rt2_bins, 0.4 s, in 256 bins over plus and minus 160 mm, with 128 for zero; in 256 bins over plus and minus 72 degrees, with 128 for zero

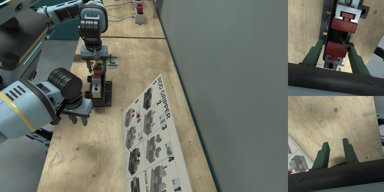R 441 -281 126, -1 0 -100, -100 9 1, 30. L 450 1 147, 0 -1 -100, -99 -14 0, 58. Base. Camera 649 -618 694, 4 65 -75, 100 3 9

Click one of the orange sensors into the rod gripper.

0 128 128 128 128 128 128 185 118 146 159 128 128 104 120 128 128 128
